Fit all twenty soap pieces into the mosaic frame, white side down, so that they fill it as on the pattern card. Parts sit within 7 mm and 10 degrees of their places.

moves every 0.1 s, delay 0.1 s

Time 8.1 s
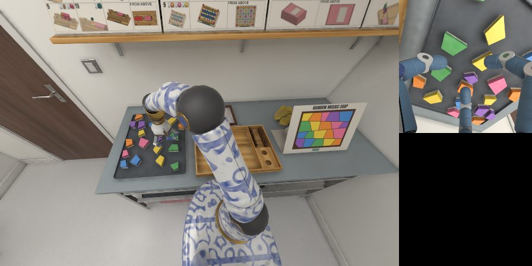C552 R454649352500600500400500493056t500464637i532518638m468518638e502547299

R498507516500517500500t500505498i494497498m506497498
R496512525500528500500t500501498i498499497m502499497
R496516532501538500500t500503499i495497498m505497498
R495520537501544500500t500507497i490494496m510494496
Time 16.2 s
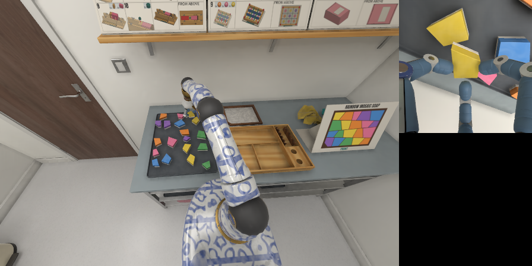C552 R485666423498599516401501485031t500473633i523515634m485508629e510583337

R533502527506454491500
R532501527506455491500i492490494
R529500525505459491500
R526500522505465492500
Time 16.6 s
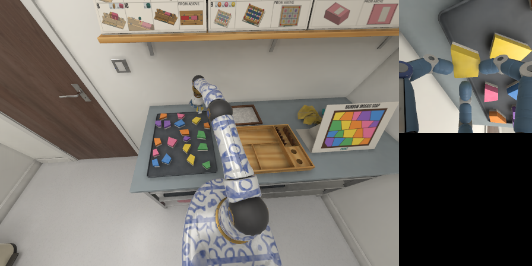C552 R499666434497597523433515427031t500473633i524515634m485508629e520589342

R520501517504474494500
R514501512503482496500
R507500506502491498500
R502500502501497499500
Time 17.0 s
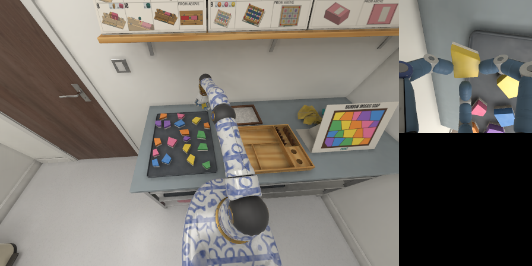C552 R506667441496596526464523410031t500473633i524515634m485508629e525598345

hold
hold
hold
B500493500
B500482500
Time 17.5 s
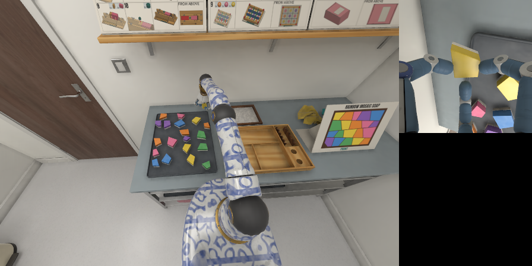C552 R507667441496596527465524409031t500473633i524515634m485508629e525598345

B500469500
B500458500
B501451500
B501447500
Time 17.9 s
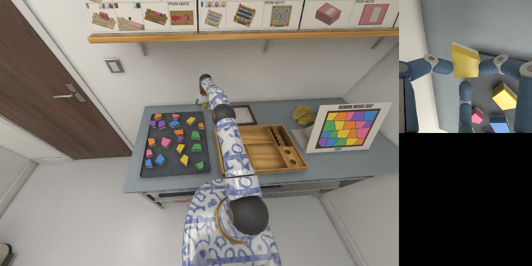C552 R507667441497596527465524409031t500473633i524515634m485508629e525598345

B500447500
B500450500
B500456499
B500466499
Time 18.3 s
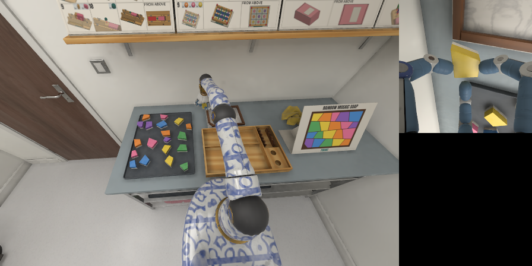C552 R507667441496596527465524409031t500473633i524515634m485508629e525598345

B500478500
B500490500
hold
hold
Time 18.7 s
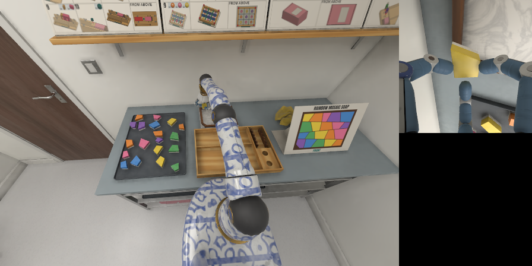C552 R506667441496596527465524409031t500473633i524515634m485508629e525598345

hold
hold
R500501500500502502500
R501503500500504505500
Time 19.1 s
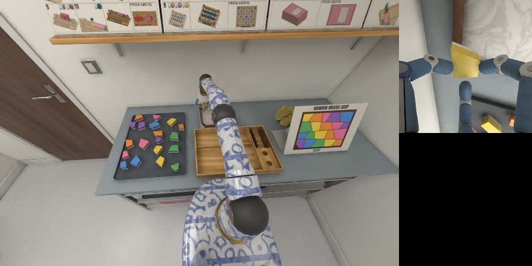C552 R507667441496596527465524409031t500473633i524515634m485508629e525598345

R502504501500505507500
R501505501500505508500
R500506501500504506500
R501505501
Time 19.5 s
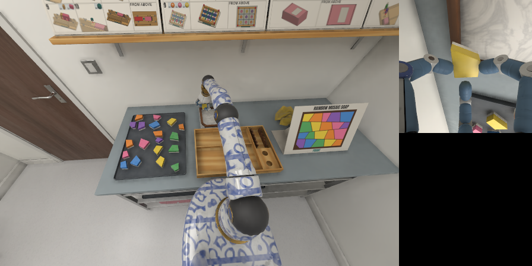C552 R507669441489596527457520412031t500473633i524515634m485508629e528597345

R501505500t500507497i491490493
R501504499
R501504499
R501504499
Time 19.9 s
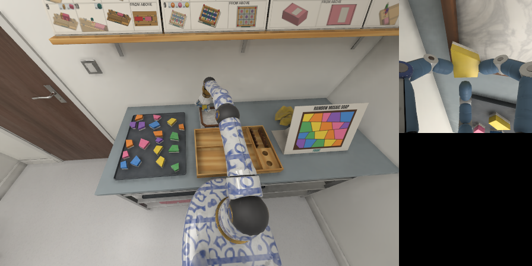C552 R507671442488595527455519413031t500473633i523515633m485508629e529598346

R501504500
R500504500
R500505500
R500506500
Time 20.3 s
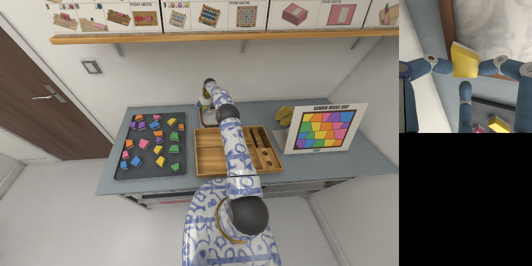C552 R507673441488595527455519413031t500473633i523515633m485508629e529598346

R500505500
R499504500
R499504500
R499503500
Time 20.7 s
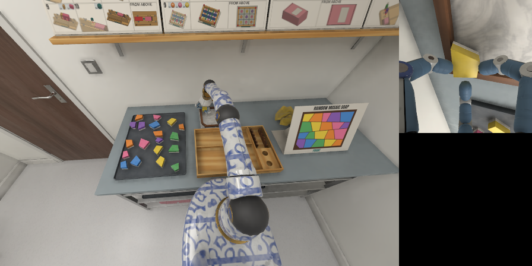C552 R507675442488595527455519413031t500473633i523515633m485508629e529600346

hold
R500500500
hold
hold
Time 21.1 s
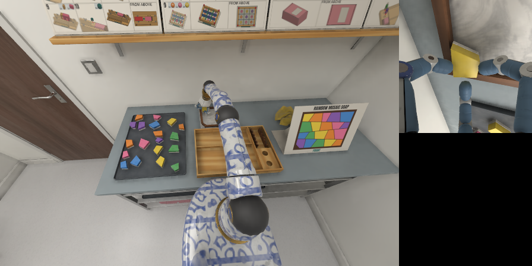C552 R507676442488595527455519413031t500473633i523515633m485508629e529600346

Rt500505498i496494498
Rt500501500i500499500
Rt500499500i501500500m499500500
Rt500498500i502501500m498501500
Rt500497499i503502500m497502500
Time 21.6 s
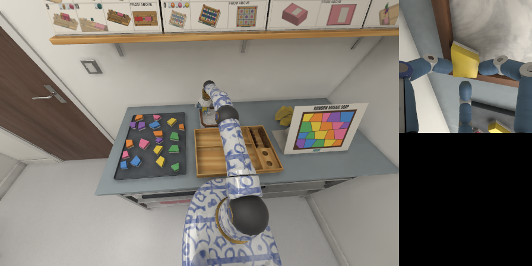C552 R507676442488595527455519413032t500472634i523515633m485508629e529600346

Rt500497500i504502500m495503501
Rt500499499i502500500m493504502
Ri500499500m493504503
R500499500
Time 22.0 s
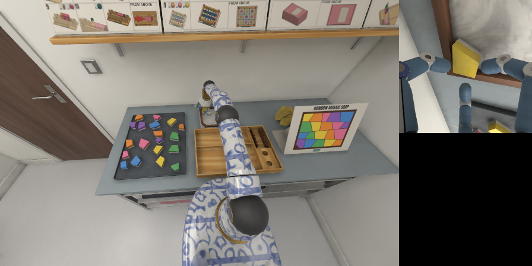C552 R507676442488595527455519413040t500469633i526516633m480511629e529600346

R500497500t500501500m497502502
R499492499
R497486499500501500500m499501501
R492485495499503501500
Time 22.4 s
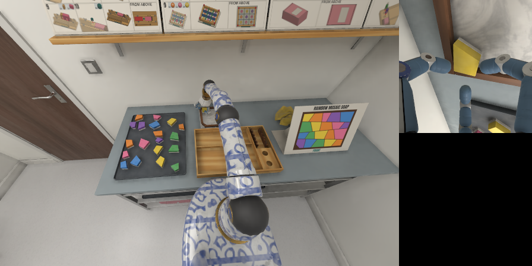C552 R507675441488595527455519413042t500470633i525515633m476514632e529599346

R483488487497507502500
R471491477496512502500
R460494467494516502500
R453497461493518502500
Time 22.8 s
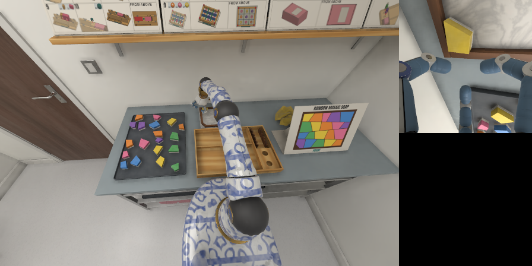C552 R499670436488596525446515417042t500470633i525515633m475514632e526591343

R449500459493520502500
R447500459493521502500
R447500459493521502500
R446500459493521501500
